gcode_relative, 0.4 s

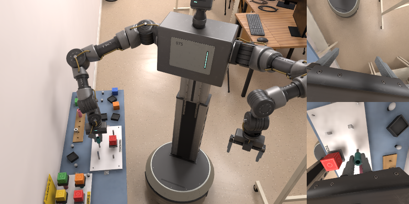R 452 -395 86, 1 0 -100, 48 -87 0, 20. L 465 351 371, 0 0 -100, 0 100 0, 110. Base. Camera 1271 253 1359, -67 -26 -70, -38 93 2

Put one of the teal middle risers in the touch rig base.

T1 G91 G1 X0.0 Y0.4 Z-31.4 A0.0 B0.0 C0.0 S0.0
